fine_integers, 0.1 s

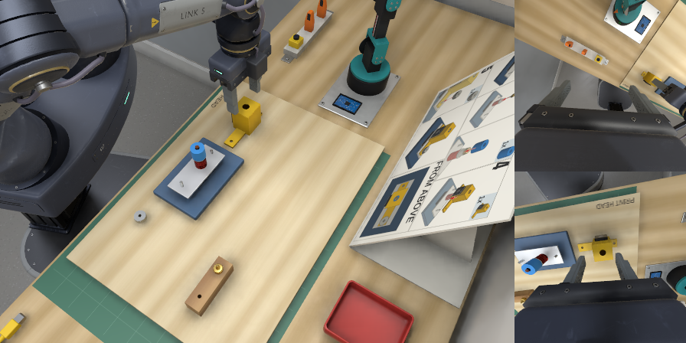R 460 10 860, 0 1 -100, 44 90 1, 56. L 513 253 1021, 0 0 -100, 0 -100 0, 110. Base. Camera 604 -531 1459, -12 53 -84, 98 19 -2
45971,974,85967,7126,30580,108,5604,51252,25286,102077,31408,-3,-38,11000,0,0,0

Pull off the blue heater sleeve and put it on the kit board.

44446,-2613,88298,9433,29971,56,5604,51249,25312,102086,31415,-2,-15,11000,0,2,1
